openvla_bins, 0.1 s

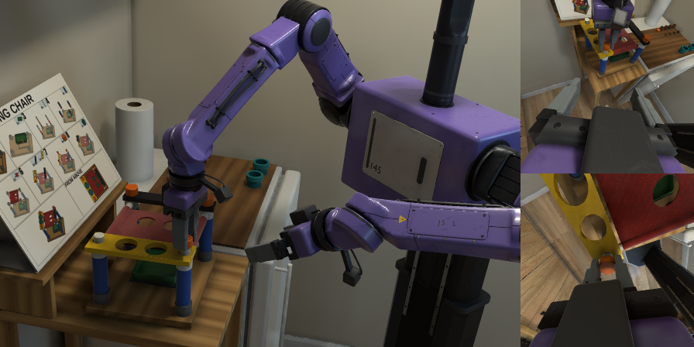R -151 131 1256, -8 89 44, 36 -39 85, 28. L 23 123 1108, -65 23 72, 66 -28 69, 94. Base. Camera 1735, 7 -90 -44

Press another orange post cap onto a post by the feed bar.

128 129 129 128 128 128 0 128 128 128 128 128 128 255 128 128 128
